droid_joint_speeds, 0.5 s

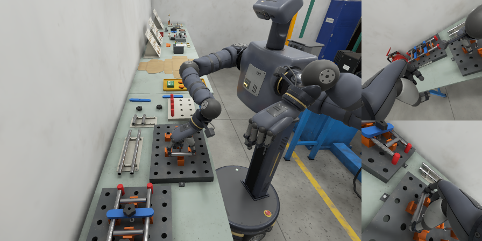R joints 86 -13 -94 75 51 -95 102, 517 167 945, -1 0 -100, 97 -25 0, 54, tips 15 -2 125, 15 90 126, 6 45 63, -10 42 56, -22 41 51. L joints 86 101 -53 133 93 -82 34, 363 381 1135, 0 0 -100, -100 0 0, 17, tips 15 -25 125, 15 -69 125, 7 -43 75, -10 -40 66, -22 -39 60. Torso joints 687. Base. Camera 698 717 1504, -25 -78 -57, -95 30 1

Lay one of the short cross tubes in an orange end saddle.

[-0.10, 0.00, 0.00, -0.04, -0.10, 0.02, -0.02, 0.59, 0.000, 0.000, 0.000, 0.000, 0.000, 0.000, 0.000, 0.000, 0.000, 0.000, 0.000, 0.000, 0.000, 0.000, 0.000, 0.00, 0.00, 0.00, 0.00, 0.00, 0.00, 0.00, 0.83, 0.000, 0.000, 0.000, 0.000, 0.000, 0.000, 0.000, 0.000, 0.000, 0.000, 0.000, 0.000, 0.000, 0.000, 0.000, 0.000, 0.000, 0.000, 0.000]
